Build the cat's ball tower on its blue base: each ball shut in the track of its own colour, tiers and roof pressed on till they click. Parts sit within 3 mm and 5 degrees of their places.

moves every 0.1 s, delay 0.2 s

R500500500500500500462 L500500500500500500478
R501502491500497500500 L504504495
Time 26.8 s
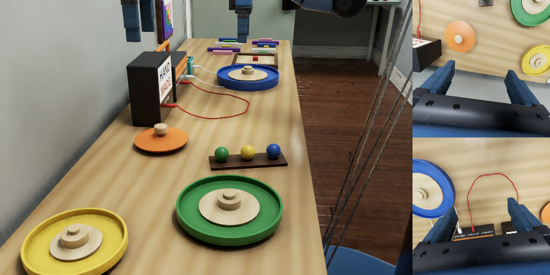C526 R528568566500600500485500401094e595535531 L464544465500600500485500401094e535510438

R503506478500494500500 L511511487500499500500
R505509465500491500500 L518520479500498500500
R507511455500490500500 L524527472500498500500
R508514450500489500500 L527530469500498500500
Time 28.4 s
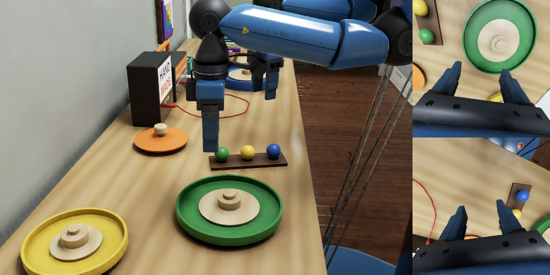C526 R536591493500600501542501409056e611537522 L502588421500600500496500400072e580535417

R506521451499490500500 L513526484499499500500
R504521460499492500500 L507516491
R503519472499494500500 L503506497
R502512485
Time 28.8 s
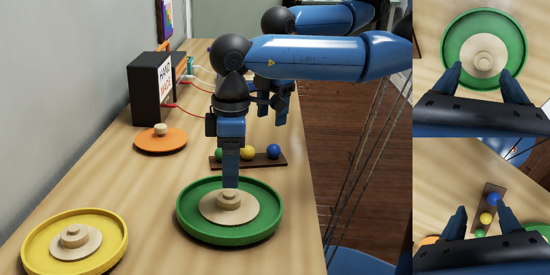C526 R539599471500600501556501417056e605536518 L510601412500600500498500400072e589536415

R500505495499499500500
hold
hold
R500501499 L500501500
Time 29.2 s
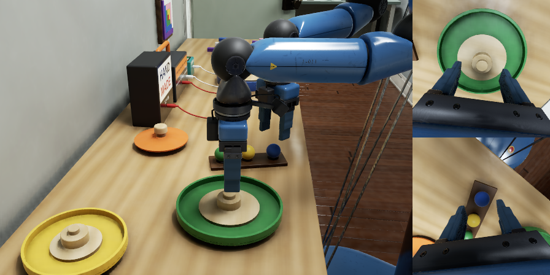C526 R539604466500600500559500420056e602536515 L510602412500600500498500400072e590536415

R500509499 L499510499
R499518499 L499520499
R498523500 L499524499
R498523500 L499523499
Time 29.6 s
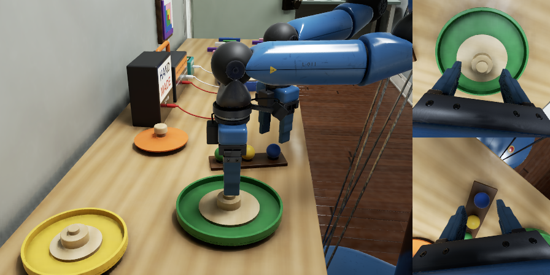C526 R539607465500600500559500420056e602536514 L510605412500600500498500400072e590536415

R500519500 L500519499
R501514499 L500513499
R500507499 L500506500
L501501500
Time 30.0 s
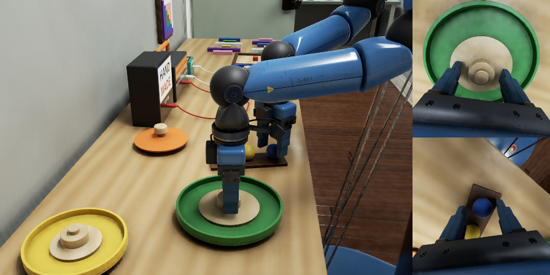C526 R539616465500600500559500419056e599535513 L510614411500600500498500400072e587536415

L501500500
R500500500500500500471 L500500500500500500464
hold
hold
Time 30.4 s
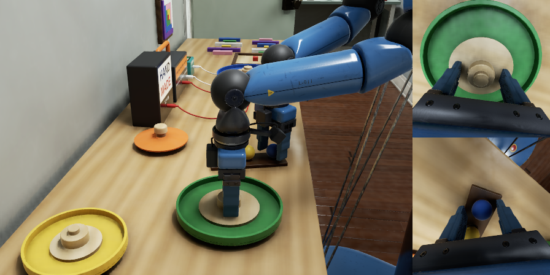C526 R539617465500600500559500420056e599535512 L510615411500600500498500400072e587536415

hold
hold
hold
hold
